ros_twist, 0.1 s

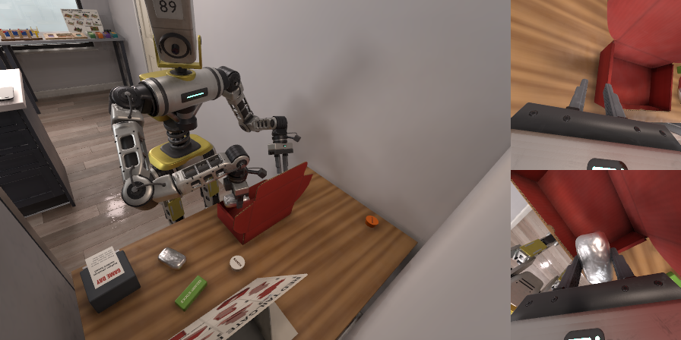R 391 -56 945, -7 12 -99, 87 -48 -12, 51. L 402 221 935, 48 -33 -81, -23 -94 24, 30. Base. Camera 806 -519 1567, -47 63 -61, 76 65 8

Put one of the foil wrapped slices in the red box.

right_twist: {linear: {x: 0.073, y: 0.216, z: -0.017}, angular: {x: -0.16, y: 0.07, z: -1.49}}
right_gripper: {position: 0.045}
left_twist: {linear: {x: 0.000, y: 0.000, z: 0.000}, angular: {x: 0.00, y: 0.00, z: 0.00}}
left_gripper: {position: 0.030}
cmd_vel: {linear: {x: 0.000, y: 0.000}, angular: {z: 0.00}}
